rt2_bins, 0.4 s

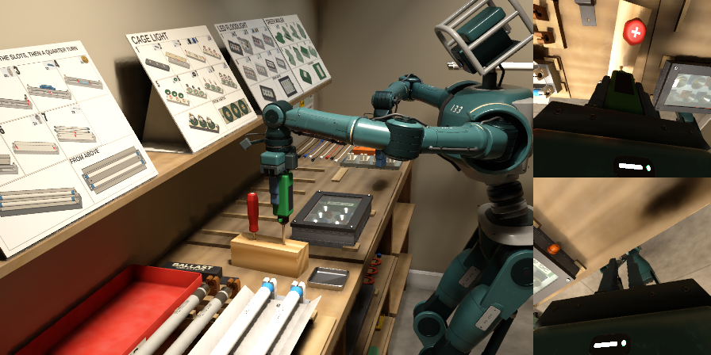R 312 -210 137, 1 0 -100, -50 -86 -1, 17. L 576 347 197, 0 1 -100, -31 -95 -1, 42. Base. Camera 374 1756 675, 16 -94 -29, -99 -16 -2

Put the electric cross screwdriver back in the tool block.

0 128 128 128 128 128 128 215 128 128 105 128 128 128 181 128 128 128
